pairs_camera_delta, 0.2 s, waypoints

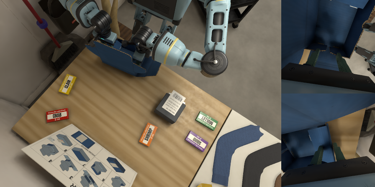R -181 -261 990, -4 28 96, -92 -39 7, 34. L 1 -183 971, -5 29 96, 40 -87 29, 55. Base. Camera 1766, 4 -28 -96

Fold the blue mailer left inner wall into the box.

R: position x=-3 y=+6 z=+19 rotation rx=+0.1 ry=-0.1 rz=+0.1 | L: position x=+1 y=+3 z=+7 rotation rx=+0.5 ry=-0.3 rz=+0.0 grip=+1 | base forward=+0 left=+0 turn_left=+0.0
